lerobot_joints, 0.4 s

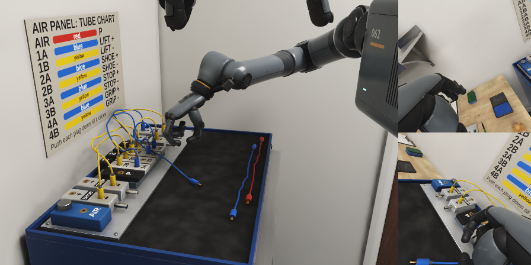R joints 10 71 -26 129 51 -54 38, 511 -217 93, -4 15 -99, 95 30 1, 6, tips 18 31 107, 25 62 109, 6 44 75, -13 40 67. L joints 70 129 -43 114 -63 72 -165, 421 331 441, 0 0 -100, -100 0 0, 96, tips 17 13 122, 29 -106 123, 6 -107 125, -18 -107 121. Torso joints 796. Base. Camera 460 652 453, 1 -94 -35, -100 -1 0
{"right_j1.pos": 10.1, "right_j2.pos": 70.9, "right_j3.pos": -26.5, "right_j4.pos": 129.1, "right_j5.pos": 50.8, "right_j6.pos": -53.6, "right_j7.pos": 38.3, "right_grip.pos": 6, "right_thumb_x.pos": 17.5, "right_thumb_y.pos": 30.6, "right_thumb_z.pos": 107.5, "right_index_x.pos": 25.3, "right_index_y.pos": 62.4, "right_index_z.pos": 109.1, "right_middle_x.pos": 5.6, "right_middle_y.pos": 43.9, "right_middle_z.pos": 75.0, "right_ring_x.pos": -13.1, "right_ring_y.pos": 40.2, "right_ring_z.pos": 66.6, "left_j1.pos": 69.5, "left_j2.pos": 128.6, "left_j3.pos": -43.1, "left_j4.pos": 113.7, "left_j5.pos": -62.6, "left_j6.pos": 72.2, "left_j7.pos": -164.8, "left_grip.pos": 100, "left_thumb_x.pos": 16.9, "left_thumb_y.pos": 12.6, "left_thumb_z.pos": 122.0, "left_index_x.pos": 29.1, "left_index_y.pos": -106.0, "left_index_z.pos": 123.5, "left_middle_x.pos": 5.6, "left_middle_y.pos": -106.9, "left_middle_z.pos": 124.6, "left_ring_x.pos": -18.0, "left_ring_y.pos": -107.0, "left_ring_z.pos": 121.0, "t1.pos": 795.7, "forward.pos": 0.0, "left.pos": 0.0, "turn_left.pos": 0.0}

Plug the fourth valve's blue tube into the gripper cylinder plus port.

{"right_j1.pos": 11.0, "right_j2.pos": 67.6, "right_j3.pos": -29.2, "right_j4.pos": 121.7, "right_j5.pos": 69.2, "right_j6.pos": -49.9, "right_j7.pos": 25.4, "right_grip.pos": 6, "right_thumb_x.pos": 17.2, "right_thumb_y.pos": 29.8, "right_thumb_z.pos": 108.2, "right_index_x.pos": 25.3, "right_index_y.pos": 62.3, "right_index_z.pos": 109.2, "right_middle_x.pos": 5.6, "right_middle_y.pos": 43.6, "right_middle_z.pos": 75.6, "right_ring_x.pos": -13.3, "right_ring_y.pos": 40.8, "right_ring_z.pos": 66.3, "left_j1.pos": 69.5, "left_j2.pos": 128.6, "left_j3.pos": -43.1, "left_j4.pos": 113.7, "left_j5.pos": -62.6, "left_j6.pos": 72.2, "left_j7.pos": -164.8, "left_grip.pos": 100, "left_thumb_x.pos": 16.8, "left_thumb_y.pos": 12.6, "left_thumb_z.pos": 122.0, "left_index_x.pos": 29.1, "left_index_y.pos": -106.0, "left_index_z.pos": 123.5, "left_middle_x.pos": 5.6, "left_middle_y.pos": -106.9, "left_middle_z.pos": 124.6, "left_ring_x.pos": -18.0, "left_ring_y.pos": -107.0, "left_ring_z.pos": 121.0, "t1.pos": 795.7, "forward.pos": 0.0, "left.pos": 0.0, "turn_left.pos": 0.0}
